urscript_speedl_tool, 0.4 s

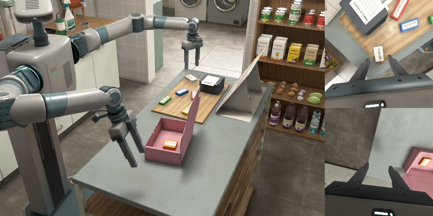R -103 811 974, 33 94 -11, 29 1 96, 75. L 169 884 1934, 0 100 0, -84 0 -54, 69. Base. Camera 992, -1 52 85, 100 1 0

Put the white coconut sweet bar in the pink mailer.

speedl(in_tool([0.000, 0.000, 0.000, 0.00, 0.00, 0.00]), a=5) # right
rq_move(105) # right
speedl(in_tool([-0.002, -0.004, 0.036, 0.00, 0.00, 0.02]), a=5) # left
rq_move(118) # left
set_base([0.000, 0.000, 0.000])
